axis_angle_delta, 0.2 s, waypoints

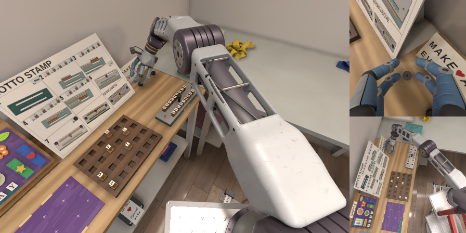R 937 410 38, -27 51 -82, 88 47 0, 33, tips 18 -25 147, 18 25 146, -18 25 147, -18 -25 147. Base. Head 2 52. Camera 278 193 578, 61 2 -79, 4 -100 0

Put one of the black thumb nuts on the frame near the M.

position: 0.1 0.0 -0.2; rotation: 0.58 -0.77 -0.25 0.2; gripper: 3.3; thumb: 0.0 0.0 0.0; index: 0.0 0.0 0.0; middle: 0.0 0.0 0.0; ring: 0.0 0.0 0.0
base: 0.0 0.0 0.0
head: 0.1 0.0
